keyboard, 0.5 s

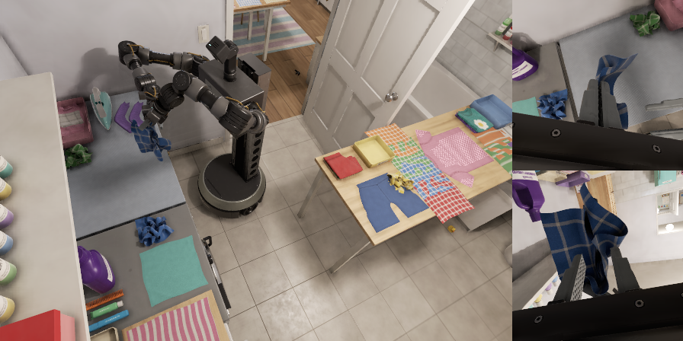R -370 1050 929, 24 9 -97, 97 0 24, 34. L -392 953 838, -66 72 -20, 4 30 95, 2. Base. Camera 2238, 8 83 56, 100 -9 0

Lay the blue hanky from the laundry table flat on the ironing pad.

R> d1 s1
